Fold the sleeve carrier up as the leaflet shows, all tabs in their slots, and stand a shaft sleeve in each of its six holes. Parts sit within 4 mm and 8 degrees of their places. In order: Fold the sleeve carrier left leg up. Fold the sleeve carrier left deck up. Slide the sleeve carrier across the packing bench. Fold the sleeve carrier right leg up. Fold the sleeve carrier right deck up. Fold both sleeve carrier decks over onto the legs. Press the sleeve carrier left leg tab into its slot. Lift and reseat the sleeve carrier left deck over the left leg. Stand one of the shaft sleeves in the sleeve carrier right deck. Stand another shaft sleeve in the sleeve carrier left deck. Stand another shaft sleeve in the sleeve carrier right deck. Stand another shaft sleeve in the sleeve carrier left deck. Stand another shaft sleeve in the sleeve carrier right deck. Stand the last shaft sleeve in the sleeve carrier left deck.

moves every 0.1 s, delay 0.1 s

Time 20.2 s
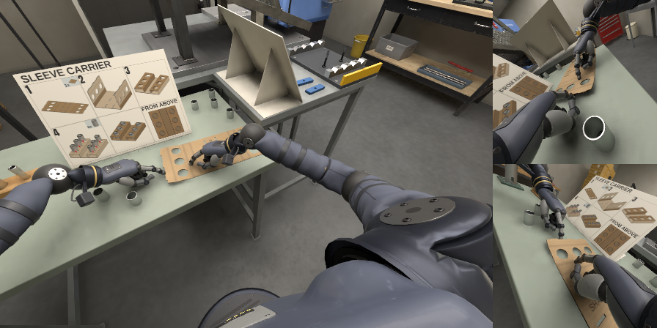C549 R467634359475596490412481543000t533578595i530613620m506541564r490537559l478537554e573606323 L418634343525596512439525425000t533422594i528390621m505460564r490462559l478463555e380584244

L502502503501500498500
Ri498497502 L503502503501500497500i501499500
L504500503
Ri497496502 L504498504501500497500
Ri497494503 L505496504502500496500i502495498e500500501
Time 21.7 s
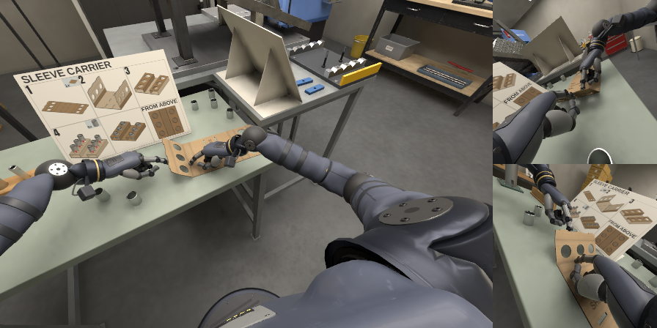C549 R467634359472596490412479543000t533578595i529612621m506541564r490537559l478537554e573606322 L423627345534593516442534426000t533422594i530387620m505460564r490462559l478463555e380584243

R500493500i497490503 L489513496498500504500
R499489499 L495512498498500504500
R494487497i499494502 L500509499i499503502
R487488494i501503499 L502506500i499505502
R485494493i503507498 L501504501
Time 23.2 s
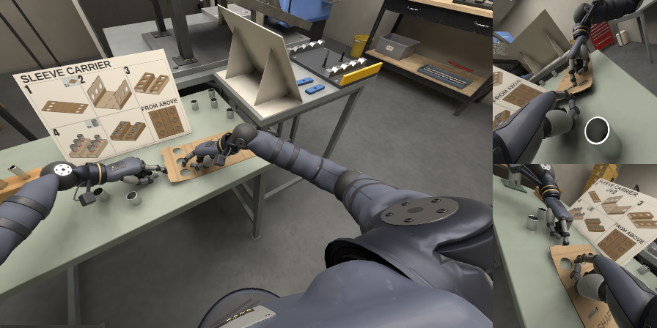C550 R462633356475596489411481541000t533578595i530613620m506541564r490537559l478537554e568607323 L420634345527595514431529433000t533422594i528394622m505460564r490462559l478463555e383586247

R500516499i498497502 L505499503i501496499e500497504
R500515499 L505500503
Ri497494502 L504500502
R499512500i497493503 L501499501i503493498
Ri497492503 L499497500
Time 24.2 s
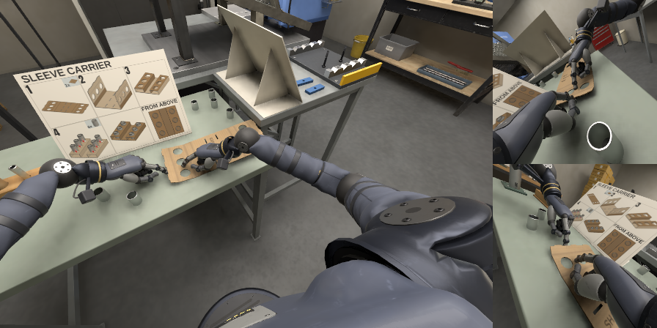C549 R462634357472595490411478541000t533578595i530614620m506541564r490537559l478537554e570608323 L421632346527595513431529433000t533422594i527398624m505460564r490462559l478463555e383584248

Ri495488505 Li505486495
Ri495488505 L504497503i505486494
Ri495487505 L506496505500501500500i505485494
L509494508i505485493
L511494508499501502500i505483493
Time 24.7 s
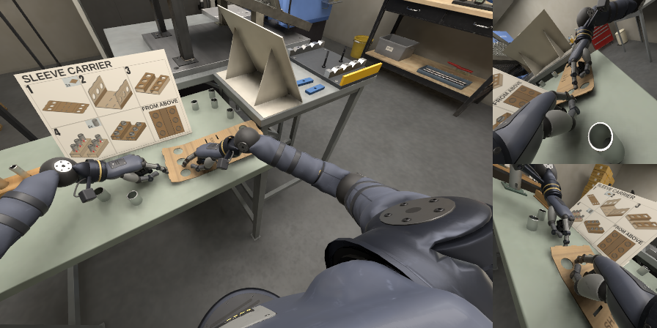C549 R462633357472595491412478541000t533578595i527612621m506541564r490537559l478537554e570608323 L421632347526596513431528433000t533422594i528397624m505460564r490462559l478463555e383584249

Ri498487504 L513494508498501503500i505481492
Ri499487504 L513496507498501503500
L511498506499501503500i503481491
Ri500487504 L509501504499500503500i503482490
L509504504498500503500i502482490
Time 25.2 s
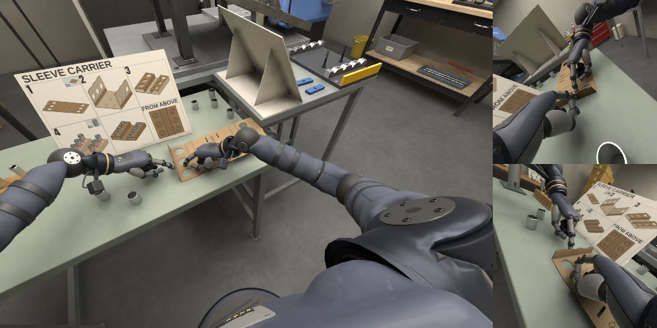C549 R462634357472596491412478541000t533578595i527611621m506541564r490537559l478537554e570608323 L425630349520597510429522433000t533422594i530391622m505460564r490462559l478463555e384581252

L508505504498500503500
L506504504498500502500i501486492
Ri500487503 L503505503498500502500i500492496
L501506502499500502500i499498499
Ri500486504 Li498500500
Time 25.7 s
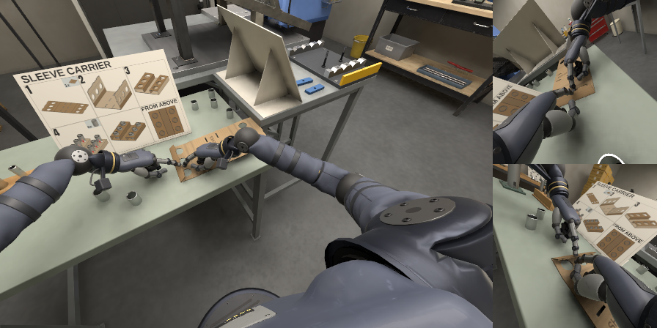C549 R462634357472596491412478542000t533578595i528611621m506541564r490537559l478537554e569608323 L426632349516598508428518433000t533422594i532376614m505460564r490462559l478463555e385580254

Li498503502
Ri500485504 Li498504503
Li497505503
Ri499485505 Li497505503
Ri499484505 Li497508504
L501502501498498503500
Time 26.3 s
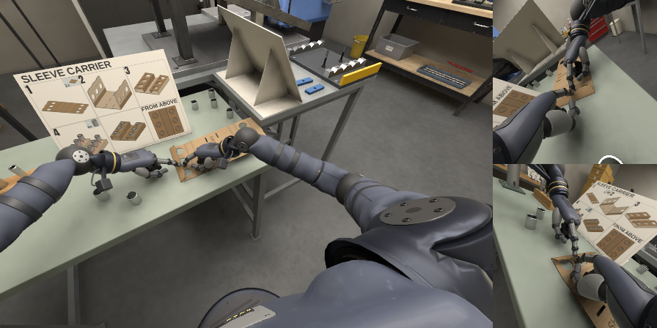C549 R462634357472596491412478542000t533578595i529611621m506541564r490537559l478537554e569608323 L426632349517598509428518433000t533422594i531378616m505460564r490462559l478463555e385580255

L503501502497498505500i497509505
L504501503496498506500i497510505
L504501503496499506500i497510505
L503502503497499505500i497507503
Ri499484505 L502502502497499504500i498508503
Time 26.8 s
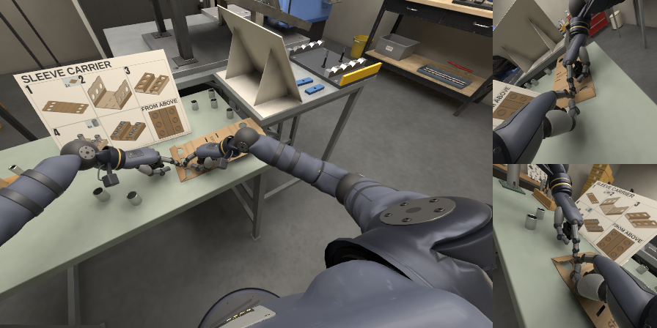C549 R462634357472596491412478542000t533578595i529611621m506541564r490537559l478537554e569608323 L428630350510599506428511431000t533422594i529386620m505460564r490462559l478463555e385577257

L500504501497500503500i498508503e501492505
Ri499483505 Li498508503
Li499508503
L498505500i498509503
R500511497
R500505499498498494500
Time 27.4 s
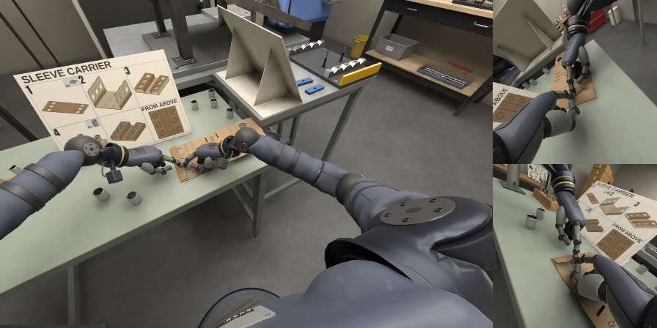C549 R462634357472596491412478542000t533578595i529610621m506541564r490537559l478537554e569608323 L429629350508600504428508431000t533422594i528388621m505460564r490462559l478463555e385575259

R499498500498497494500 Li499509503
R500494500
R503491501i499487503 L498505499499499502500i498510503
R511492505i499491502
R517494509i499500500
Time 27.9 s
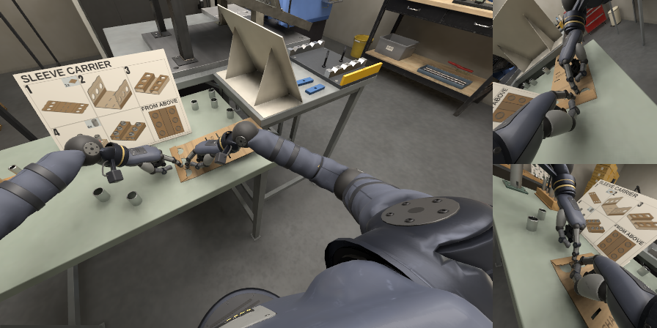C550 R463630357477597489410483540000t533578595i528594626m506541564r490537559l478537554e569605325 L430629350507600504428508431000t533422594i529391621m505460564r490462559l478463555e385575258

R517500509i500510498
R513506507i501513497 L498505499499499501500
R506511504i501510497 L497504497500497498500
R501514501i501508497 L495504494501495495500
R500515500500500500500i500505498 L493504493502496493500
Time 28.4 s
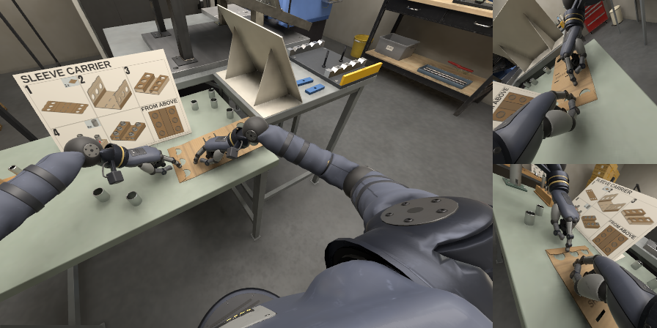C550 R470632361477597488410483540000t533578595i529607623m506541564r490537559l478537554e573604324 L429630350510599506430511429000t533422594i528393622m505460564r490462559l478463555e384576255

R500515500 L492503494502498494500
R500513500 L490503496501499496500i500505502
L489504496501500497500
Ri496496502 L488507496i500505502
Ri496495502 L488510496500500499500i500506502
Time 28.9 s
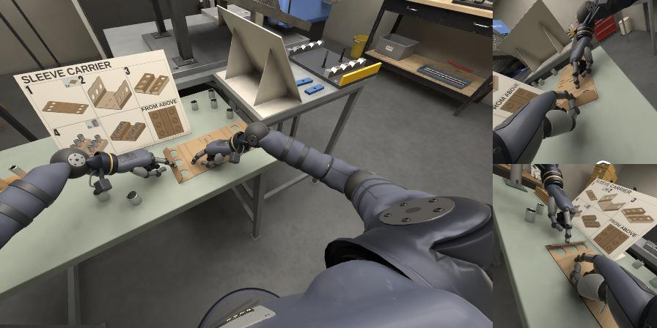C549 R469634361474596489410480539000t533578595i532615619m506541564r490537559l478537554e574605323 L425629347519597511434521428000t533422594i529390621m505460564r490462559l478463555e381580250

Ri495494502 L492514497500500498500
L496518499500499497500i498509503
Ri495491504 L500519501500499495500
Ri495490504 L503518502501500494500i496512505
Ri495490505 L504516503502500493500i495516506
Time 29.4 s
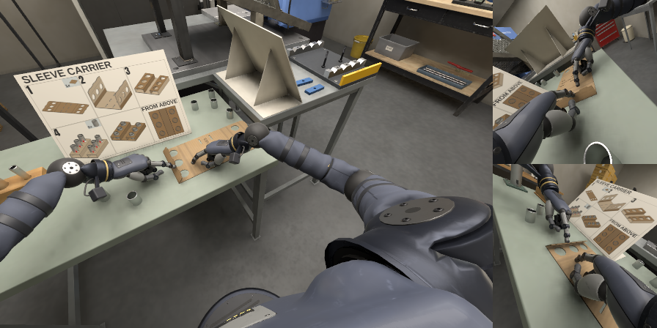C549 R469634361474596489410480539000t533578595i531615619m506541564r490537559l478537554e574605323 L425633347528595515436530429000t533422594i531382618m505460564r490462559l478463555e384586248

Ri495489505 L504513503503500493500i496517506
Ri494489505 L502506503501500496500
L501501502499499499500i497516505
L501496502i497515505
L501493501
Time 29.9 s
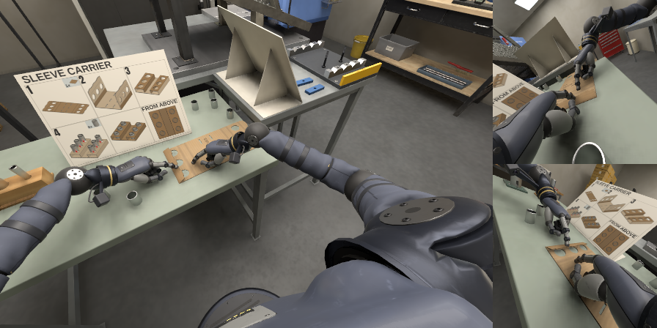C549 R469634361473596489410479539000t533578595i530613620m506541564r490537559l478537554e574605323 L428634349537591519440539431000t533422594i528391622m505460564r490462559l478463555e386590248

Ri495489504 L502490502498500503500e494487504
L504489503497500504500i499509502
Ri495489504 L507488505497500504500
Ri495488504 L509489506497500504500i501502500
L511491507498500505500i502498500
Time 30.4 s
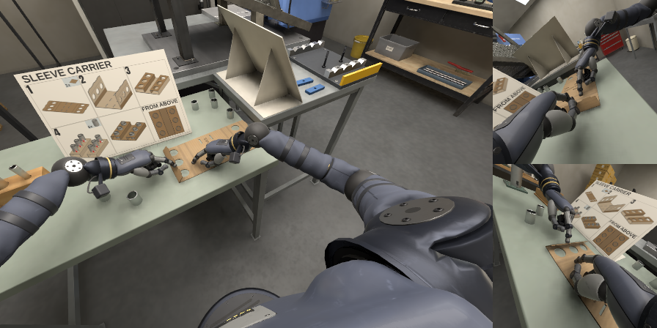C549 R469634361473596490410479539000t533578595i529612621m506541564r490537559l478537554e575605323 L430627350532593517438534429000t533422594i525405625m505460564r490462559l478463555e384583251

R502511501 L513493507498501504500i503495499
Ri495487504 L511496507i502492498
R502510501 L506499504499499501500i501490497
R501504500i494486504 L497503495498491498500i501490497
R501498500i494486504 L489508486496484494500i501493498
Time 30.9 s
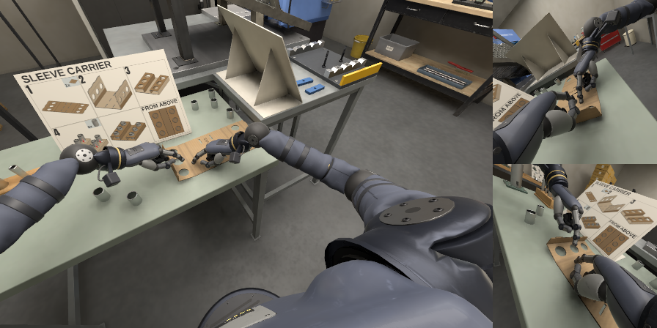C549 R469634361473596489410479539000t533578595i529612621m506541564r490537559l478537554e574605323 L435624352528595514438529427000t533422594i528395623m505460564r490462559l478463555e383580252

R501494500i495486504 L488511482495479492500e483495472
R502492500499501496500 L493510483495477492500e484490476
R505490499499506495500i498492502 L501509486494477492500e491499481
R509488499500511493500i499495501 L508509489493478492500e500515484
R516488502501513492500i503507498 L512506493493479493500e507526489
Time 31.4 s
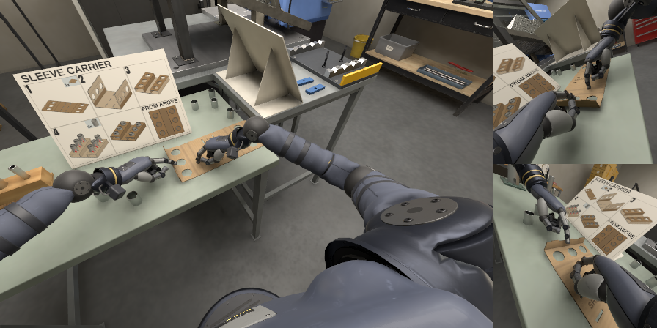C550 R471630360478597489411485543000t533578595i524598625m506541564r490537559l478537554e575603324 L432629343534592517472528408000t533422594i529390621m505460564r490462559l478463555e378579241

R522492505501514493500i505510498 L512503497493480495500e510526495
R525495507501515493500i505511497 L511501500494484497500
R525497507501515493500i503507498 L510500501496489498500
R521500505501514493500 L506500501497494499500
R515502503502513493500
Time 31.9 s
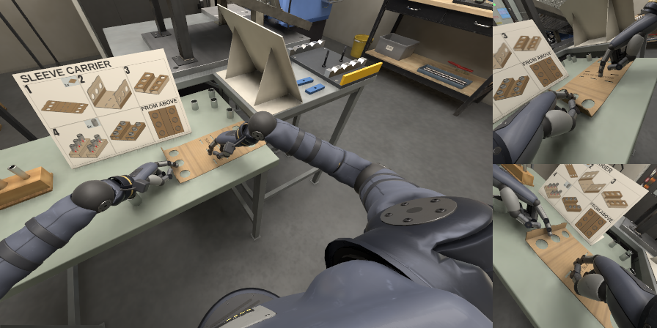C550 R483625363489599495425495565000t533578595i528608622m506541564r490537559l478537554e580600324 L439630342537591519505518402000t533422594i529390621m505460564r490462559l478463555e382590238

R507504500502512493500
R501506498502511493500
R499508498502507496500 Li499500500
R500511499
R500512499
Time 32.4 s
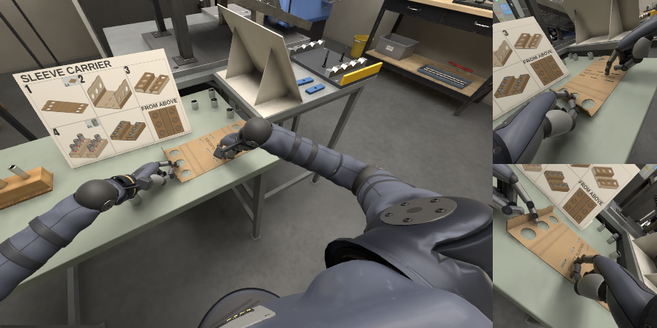C550 R487629364500600500440500580000t533578595i529610622m506541564r490537559l478537554e578602323 L439630342536591518507517402000t533422594i529390621m505460564r490462559l478463555e383590239

R501511499
R500511500
hold
hold
hold
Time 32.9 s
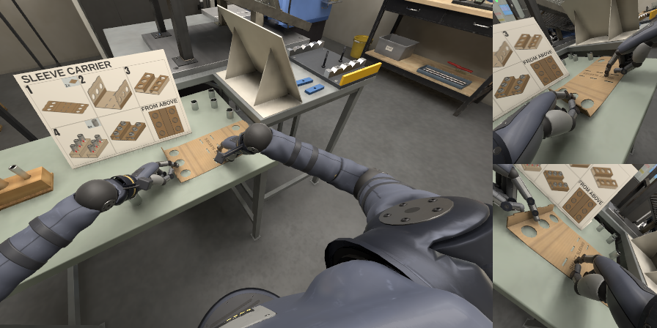C549 R487630364497600503440496580000t533578595i529611621m506541564r490537559l478537554e578603323 L439630342536591518507517402000t533422594i528390621m505460564r490462559l478463555e382590240

Ri500497501
hold
hold
L499502502
Ri500496501
L499502502i500501500
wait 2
Ri500495502
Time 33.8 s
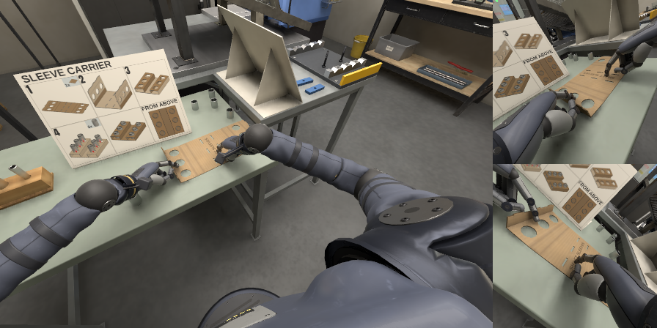C549 R487630364497600503440496580000t533578595i529611620m506541564r490537559l478537554e579603323 L439630342536591518507517402000t533422594i529391621m505460564r490462559l478463555e382590240

L502499501499497500500t500500501
L508495500498490500500
Ri500494503 L511490499497485500500i500499500
L511484499496485500500
L504480497496489501500
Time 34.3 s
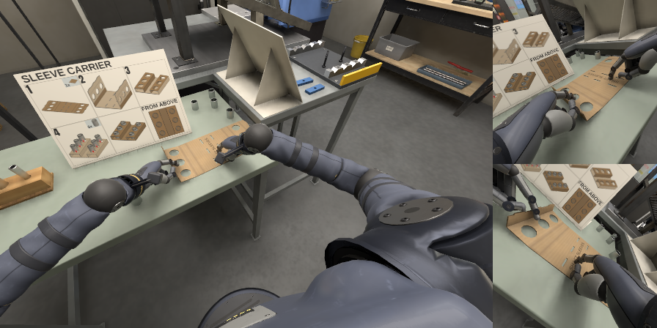C549 R487630364497600503440496580000t533578595i529611621m506541564r490537559l478537554e578603323 L443626341533592521525513404000t533422595i529390621m505460564r490462559l478463555e386594242

L488478491496494504500
L479485487496498506500
L482505490496500505500
L490521495497501503500
Ri500494502 L497523500
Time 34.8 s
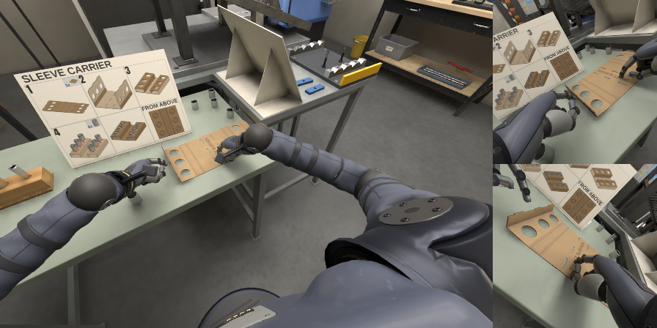C549 R487630365497600503440496580000t533578595i529610621m506541564r490537559l478537554e579603323 L436623336525595517529509405000t533422595i529390621m505460564r490462559l478463555e383591240

L500517502e502503499
L501508502
hold
hold
R501505500
R501500500i500494502
